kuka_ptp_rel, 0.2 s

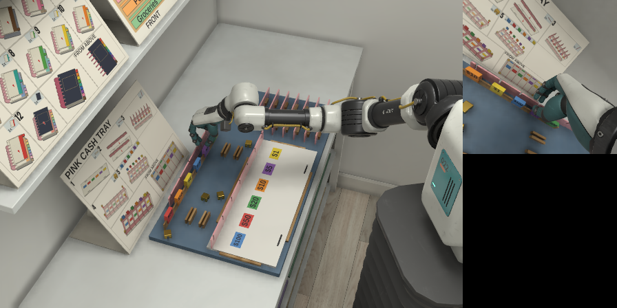R joints 11 44 82 26 -55 26, 500 -564 124, 11 -4 -99, 89 -44 12, 12, tips 15 33 124, 24 60 125, 7 60 126, -10 40 66, -22 39 59. Torso joints 457. Base. Camera 565 656 1261, -9 -71 -70, -99 14 -2

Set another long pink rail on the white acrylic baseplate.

PTP_REL {A1 7.75, A2 -3.38, A3 -11.77, A4 -0.25, A5 3.40, A6 -7.55}
GRIP(11.8)
